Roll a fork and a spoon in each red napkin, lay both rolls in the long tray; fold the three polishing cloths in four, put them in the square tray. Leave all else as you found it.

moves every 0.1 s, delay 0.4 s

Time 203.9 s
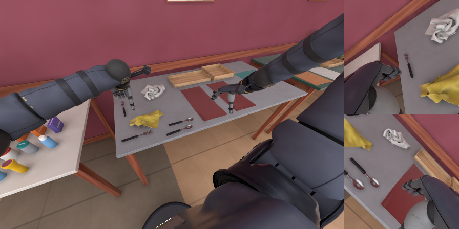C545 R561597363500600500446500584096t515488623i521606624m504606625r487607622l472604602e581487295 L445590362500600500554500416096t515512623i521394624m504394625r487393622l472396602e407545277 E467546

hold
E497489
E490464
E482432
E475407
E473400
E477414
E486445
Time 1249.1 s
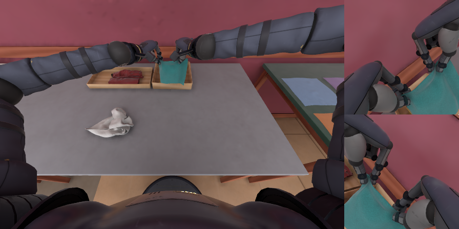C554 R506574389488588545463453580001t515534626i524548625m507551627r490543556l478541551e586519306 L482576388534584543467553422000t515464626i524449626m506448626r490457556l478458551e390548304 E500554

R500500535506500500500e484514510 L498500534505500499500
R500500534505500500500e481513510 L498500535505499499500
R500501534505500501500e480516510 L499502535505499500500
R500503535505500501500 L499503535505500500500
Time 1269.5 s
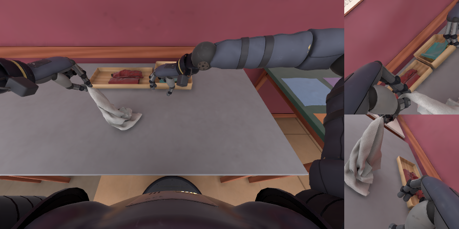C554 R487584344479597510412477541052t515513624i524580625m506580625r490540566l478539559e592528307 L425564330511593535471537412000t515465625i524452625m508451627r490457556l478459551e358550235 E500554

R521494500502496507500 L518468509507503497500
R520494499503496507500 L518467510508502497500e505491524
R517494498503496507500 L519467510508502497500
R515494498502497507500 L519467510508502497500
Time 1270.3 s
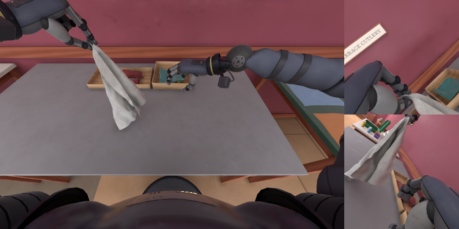C554 R504578344459590514415457529052t515513624i523580625m506580625r490540566l478539559e613543294 L442534339522582554469558425000t515465625i524452625m508451627r490457556l478459551e360545258 E500554

R508497499501498505500 L511480506505501498500
R504498499501499503500 L506488503503501499500
R501499500
hold
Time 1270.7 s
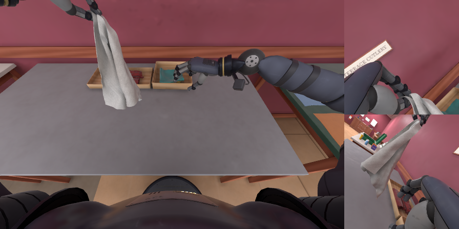C554 R509576343448584515419446523052t515513624i523580625m506580625r490540566l478539559e619552288 L450519344528574562470568433000t515465625i524452625m508451627r490457556l478459551e364542269 E500554

hold
hold
hold
L500500500
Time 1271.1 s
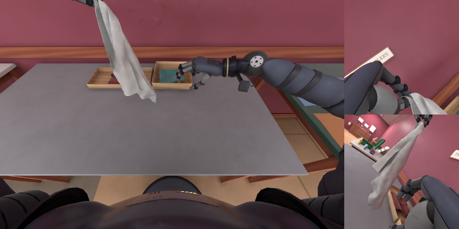C554 R511575343444582516421442521052t515513624i523580625m506580625r490540566l478539559e621556286 L453515345530571564470570436000t515465625i524452625m508451627r490457556l478459551e367540273 E500554

hold
hold
hold
hold
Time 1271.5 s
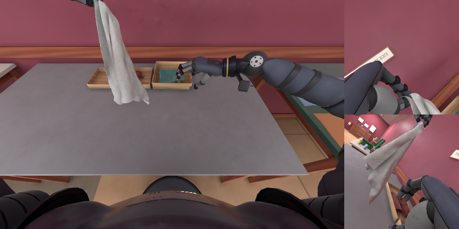C554 R511575343445582515421442521052t515513624i523580625m506580625r490540566l478539559e620556286 L453515345530571564470570436000t515465625i524452625m508451627r490457556l478459551e366540273 E500554

hold
hold
hold
hold
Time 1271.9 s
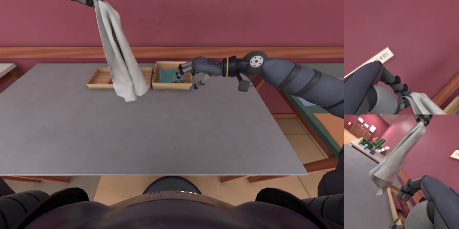C554 R511575343445582515421442521052t515513624i524580625m506580625r490540566l478539559e620556286 L453515345530571564470570436000t515465625i524452625m508451627r490457556l478459551e366540273 E500554

hold
hold
hold
hold
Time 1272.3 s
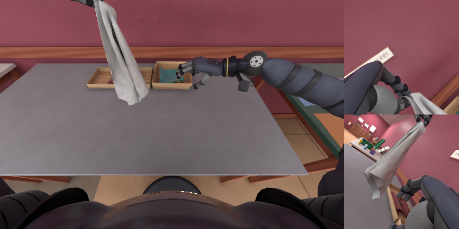C554 R511575343445582515421442521052t515513624i523580625m506580625r490540566l478539559e620556286 L453515345530571564470570436000t515465625i524452625m508451627r490457556l478459551e366540273 E500554

hold
hold
hold
hold
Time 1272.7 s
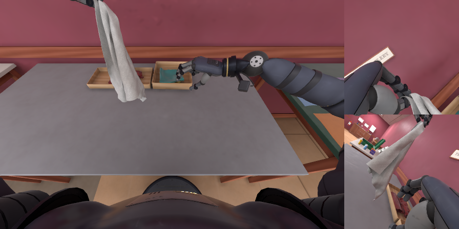C554 R511575343445582515421442521052t515513624i523580625m506580625r490540566l478539559e620556286 L453515345530571564470570436000t515465625i524452625m508451627r490457556l478459551e366540273 E500554

hold
hold
hold
hold
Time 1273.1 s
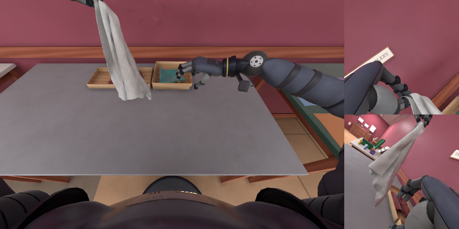C554 R511575343445582515421442521052t515513624i523580625m506580625r490540566l478539559e620556286 L453515345530571564470570436000t515465625i524452625m508451627r490457556l478459551e366540273 E500554

hold
hold
hold
hold
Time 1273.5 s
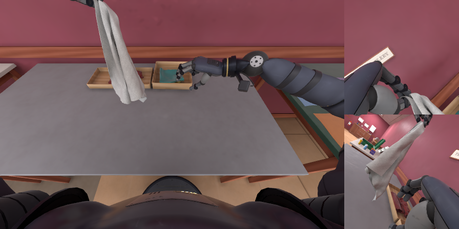C554 R511575343445582515421442521052t515513624i523580625m506580625r490540566l478539559e620556286 L453515345530571564470570436000t515465625i524452625m508451627r490457556l478459551e366540273 E500554

hold
hold
hold
hold
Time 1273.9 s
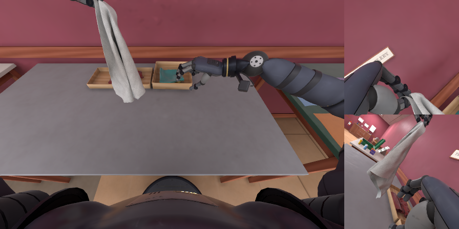C554 R511575343445582515421442521052t515513624i523580625m506580625r490540566l478539559e620556286 L453515345530571564470570436000t515465625i524452625m508451627r490457556l478459551e366540273 E500554

hold
hold
hold
hold
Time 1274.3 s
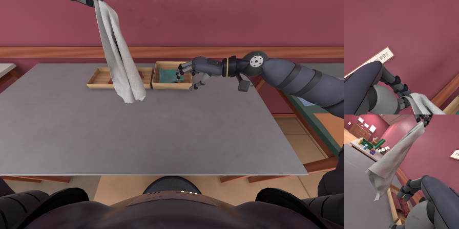C554 R511575343445582515421442521052t515513624i523580625m506580625r490540566l478539559e620556286 L453515345530571564470570436000t515465625i524452625m508451627r490457556l478459551e366540273 E500554

hold
hold
hold
hold
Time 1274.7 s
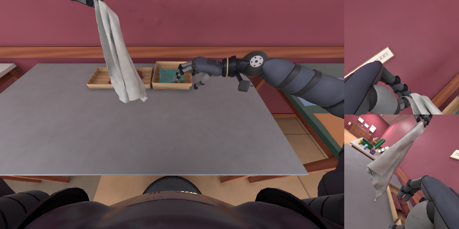C554 R511575343445582515421442521052t515513624i523580625m506580625r490540566l478539559e620556286 L453515345530571564470570436000t515465625i524452625m508451627r490457556l478459551e366540273 E500554

hold
hold
hold
hold
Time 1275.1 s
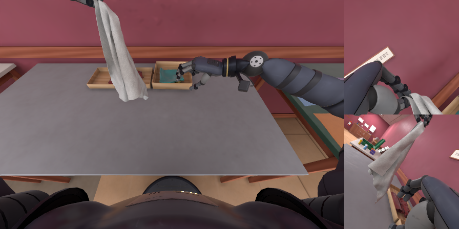C554 R511575343445582515421442521052t515513624i524580625m506580625r490540566l478539559e620556286 L453515345530571564470570436000t515465625i524452625m508451627r490457556l478459551e366540273 E500554

hold
hold
hold
hold
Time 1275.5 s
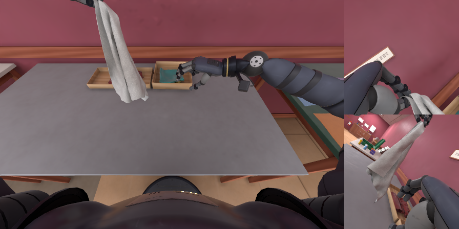C554 R511575343445582515421442521052t515513624i523580625m506580625r490540566l478539559e620556286 L453515345530571564470570436000t515465625i524452625m508451627r490457556l478459551e366540273 E500554

hold
hold
hold
hold
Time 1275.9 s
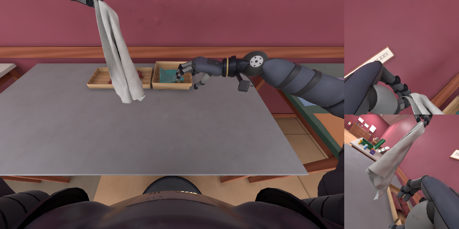C554 R511575343445582515421442521052t515513624i523580625m506580625r490540566l478539559e620556286 L453515345530571564470570436000t515465625i524452625m508451627r490457556l478459551e366540273 E500554

hold
hold
hold
hold
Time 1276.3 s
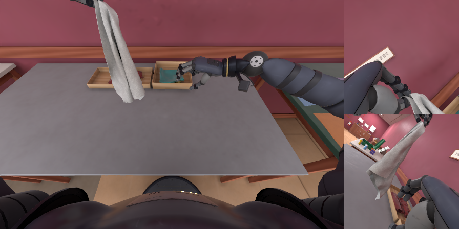C554 R511575343445582515421442521052t515513624i523580625m506580625r490540566l478539559e620556286 L453515345530571564470570436000t515465625i524452625m508451627r490457556l478459551e366540273 E500554

hold
hold
hold
hold
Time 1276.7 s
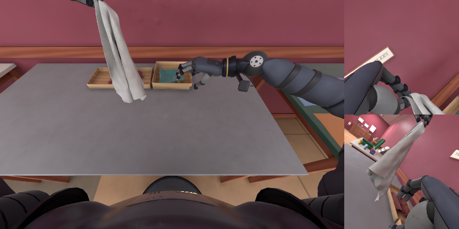C554 R511575343445582515421442521052t515513624i523580625m506580625r490540566l478539559e620556286 L453515345530571564470570436000t515465625i524452625m508451627r490457556l478459551e366540273 E500554

hold
hold
hold
hold
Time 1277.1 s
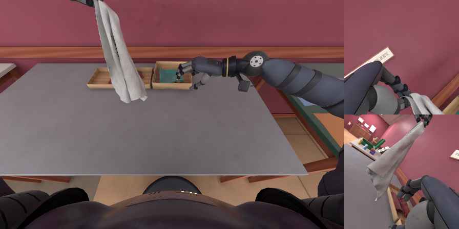C554 R511575343445582515421442521052t515513624i523580625m506580625r490540566l478539559e620556286 L453515345530571564470570436000t515465625i524452625m508451627r490457556l478459551e366540273 E500554

hold
hold
hold
hold
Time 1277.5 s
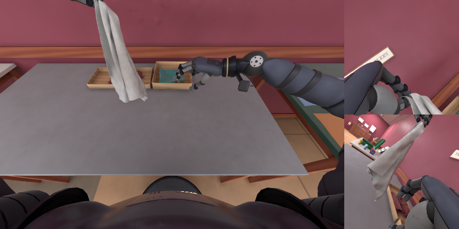C554 R511575343445582515421442521052t515513624i523580625m506580625r490540566l478539559e620556286 L453515345530571564470570436000t515465625i524452625m508451627r490457556l478459551e366540273 E500554

hold
hold
hold
hold
hold
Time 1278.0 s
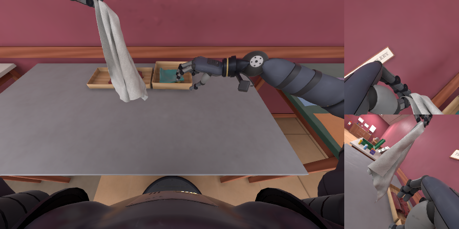C554 R511575343445582515421442521052t515513624i523580625m506580625r490540566l478539559e620556286 L453515345530571564470570436000t515465625i524452625m508451627r490457556l478459551e366540273 E500554

hold
hold
hold
hold
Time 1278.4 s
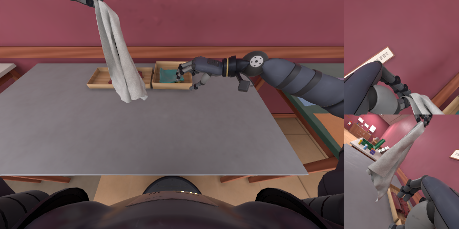C554 R511575343445582515421442521052t515513624i523580625m506580625r490540566l478539559e620556286 L453515345530571564470570436000t515465625i524452625m508451627r490457556l478459551e366540273 E500554

hold
hold
hold
hold
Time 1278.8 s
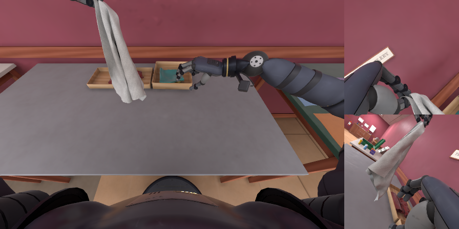C554 R511575343445582515421442521052t515513624i523580625m506580625r490540566l478539559e620556286 L453515345530571564470570436000t515465625i524452625m508451627r490457556l478459551e366540273 E500554

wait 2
R495498502496498500500t500504500i500497500m500497500
R489495505492497500500i500498500m500499500
R485492509489497500500t501508500i500496500m500497500r500500498l501500499e483492521
R482491510486497500500t500501500i500499500m500499500r500500501l501500500
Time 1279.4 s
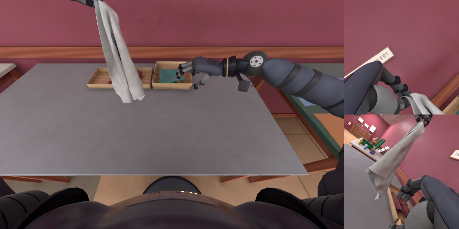C554 R511575343445582515421442521052t515513624i523580625m506580625r490540566l478539559e620556286 L453515345530571564470570436000t515465625i524452625m508451627r490457556l478459551e366540273 E500554

R481490510485496500500t500504500i500497500m500497500r500500499
R480490510486496500500t500498500i500499500m500499500r500500501
R479490509486496500500
R478492506485497500500
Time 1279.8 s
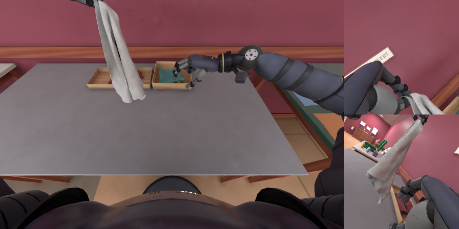C554 R507573345444583504420445525045t515518624i523578625m506578625r490540565l478539559e616555292 L453515345530571564470570436000t515465625i524452625m508451627r490457556l478459551e366540273 E500554

R474494502486498500500
R470496498486499501500
R469496496486499501500e475505515
R471497495487499501500e476510513
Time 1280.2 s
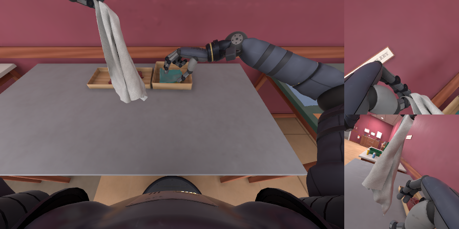C554 R498569349444581482419451531043t515518624i523576625m506576625r490540566l479539559e605553302 L453515345530571564470570436000t515465625i524452625m508451627r490457556l478459551e366540273 E500554

R477498496489500501500e482508509
R485498497493500501500e487505506 Le500497498
R493498499e493505503
Re498501501
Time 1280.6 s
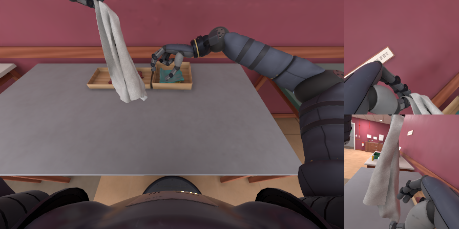C554 R485566348445574463418459539043t515517624i523576625m506576625r490540566l479539559e594553310 L453515345530571564470570436000t515465625i524452625m508451627r490457556l478459551e366540273 E500554

R501500500500500500500
hold
hold
hold
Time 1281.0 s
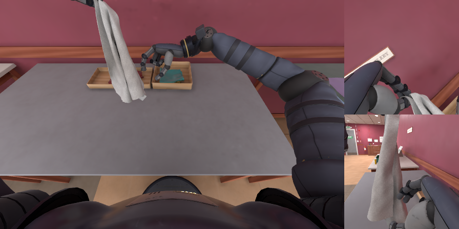C554 R478565346444569454418462543043t515517624i523576625m506576625r490540566l479539559e588556313 L453515345530571564470571436000t515465625i524452625m508451627r490457556l478459551e366539273 E500554

hold
hold
hold
hold
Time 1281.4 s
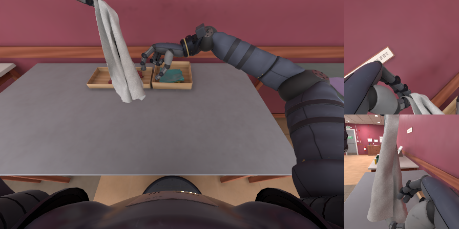C554 R478564346444569454418463543043t515517624i523576625m506576625r490540566l479539559e588555313 L453514345530571564470570436000t515465625i524452625m508451627r490457556l478459551e366539273 E500554

hold
hold
hold
hold
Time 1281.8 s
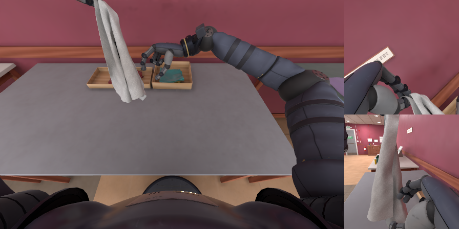C554 R478565346444569454418462543043t515517624i523576625m506576625r490540566l479539559e588555313 L453515345530571564470570436000t515465625i524452625m508451627r490457556l478459551e366539273 E500554

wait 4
R497502500
R495505500
R492507500
R491508500
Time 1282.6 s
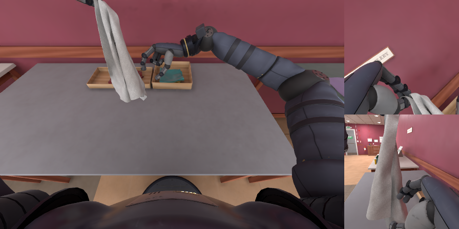C554 R478565346444569454418462543043t515517624i523576625m506576625r490540566l479539559e588555313 L453515345530571564470570436000t515465625i524452625m508451627r490457556l478459551e366539273 E500554

R491508499
R491509498
R492509496
R493508493
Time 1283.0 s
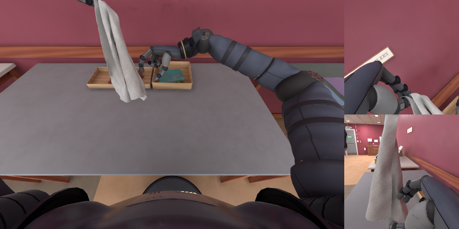C554 R475567346444569454418462543043t515517624i523576625m506576625r490540566l479539559e586556314 L453515345530571564470570436000t515465625i524452625m508451627r490457556l478459551e366539273 E500554

R495507491
R497507490
R498507490
R497507490
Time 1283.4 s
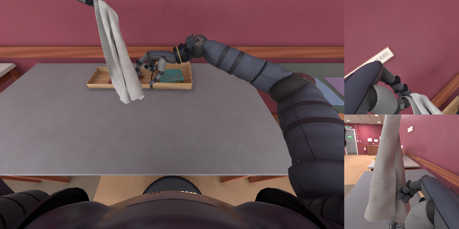C554 R471571345444569454418462543043t515517624i523576625m506576625r490540566l479539559e584559315 L453515345530571564470570436000t515465625i524452625m508451627r490457556l478459551e366539273 E500554

R498505492
R499503495
hold
R500500499
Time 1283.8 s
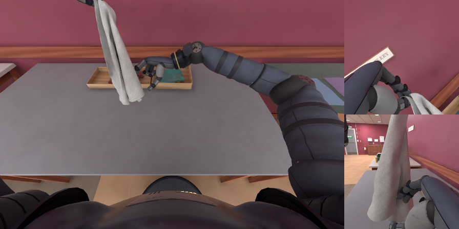C554 R470574341444569454418462543043t515517624i523576625m506576625r490540566l479539559e584560314 L453514345530571564470570436000t515465625i524452625m508451627r490457556l478459551e366539273 E500554

R500500499
hold
hold
hold
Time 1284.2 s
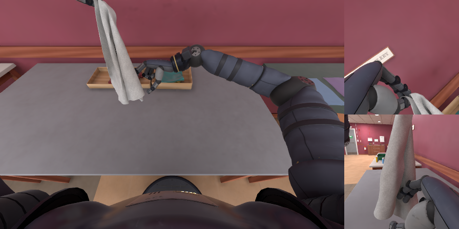C554 R469575339444569454418462543043t515517624i523576625m506576625r490540566l479539559e585561314 L453515345530571564470570436000t515465625i524452625m508451627r490457556l478459551e366539273 E500554

hold
hold
hold
hold
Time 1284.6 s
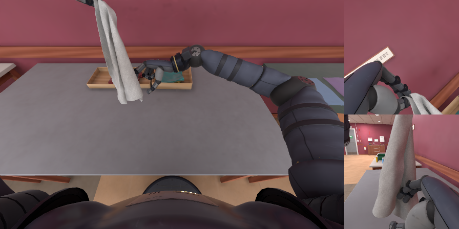C554 R469575339444569454418462543043t515517624i523576625m506576625r490540566l479539559e585561314 L453515345530571564470570436000t515465625i524452625m508451627r490457556l478459551e366539273 E500554

hold
hold
hold
hold
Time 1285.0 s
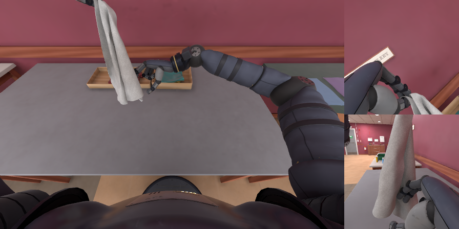C554 R469575339444569454418462543043t515517624i523576625m506576625r490540566l479539559e585561314 L453515345530571564470570436000t515465625i524452625m508451627r490457556l478459551e366539273 E500554

hold
hold
hold
hold
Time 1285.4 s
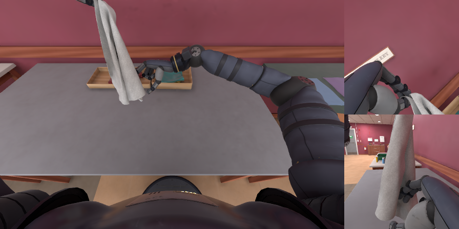C554 R469575339444569454418462543043t515517624i523576625m506576625r490540566l479539559e585561314 L453515345530571564470570436000t515465625i524452625m508451627r490457556l478459551e366539273 E500554

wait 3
R501499503t500493500i500507500m500507500
R502499506
R503499509m500505500e498498501
R504499511e498497501
R504499511
R504499511
R504498512
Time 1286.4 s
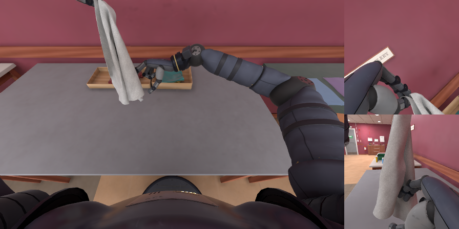C554 R470575340444569454418463543054t515513624i523581626m506582625r490540566l479539559e585561314 L453515345530571564470570436000t515465625i524452625m508451627r490457556l478459551e366539273 E500554

R504498511
R504499508
R503500506
hold
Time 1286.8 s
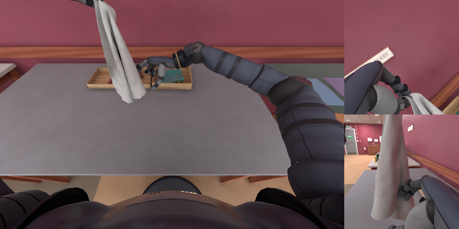C554 R471575345444569454418462543057t515511624i523582625m506583625r490540566l479539559e584561314 L453515345530571564470570436000t515465625i524452625m508451627r490457556l478459551e366539273 E500554

hold
hold
hold
hold
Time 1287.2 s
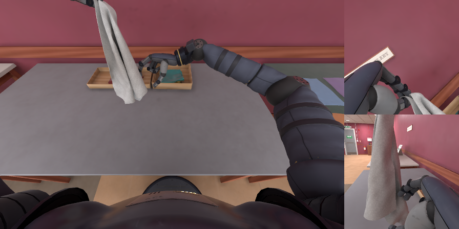C554 R473575349444569454418462543057t515511624i523582625m506583625r490540566l479539559e582561315 L453515345530571564470570436000t515465625i524452625m508451627r490457556l478459551e366539273 E500554

R500499500
hold
hold
hold
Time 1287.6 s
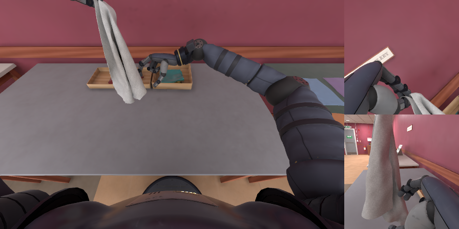C554 R473575349444569454418462543057t515511624i523582625m506583625r490540566l479539559e582561315 L453515345530571564470570436000t515465625i524452625m508451627r490457556l478459551e366539273 E500554

hold
hold
hold
hold
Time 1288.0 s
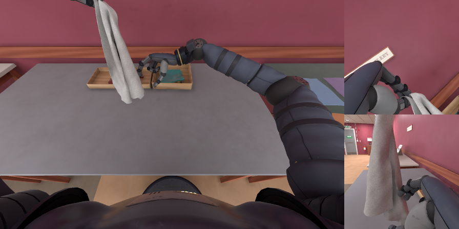C554 R473574349444569454418462543057t515511624i523582625m506583625r490540566l479539559e582561315 L453515345530571564470570436000t515465625i524452625m508451627r490457556l478459551e366539273 E500554

hold
hold
hold
hold
